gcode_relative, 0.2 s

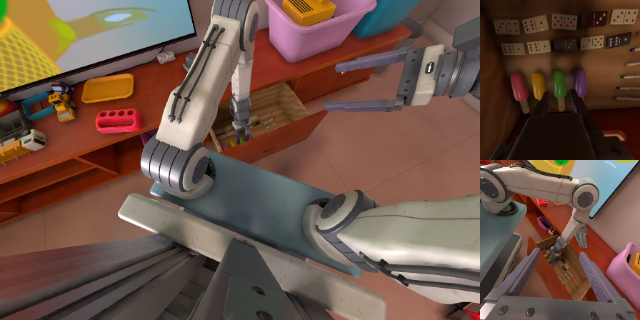R 539 -80 556, 13 82 -56, 96 4 28, 80. L 607 150 63, -10 -10 -99, 72 -69 0, 41. Camera 212 20 818, 34 13 -93, 35 -94 0

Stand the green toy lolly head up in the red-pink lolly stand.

T2 G91 G1 X0.8 Y1.3 Z-16.5
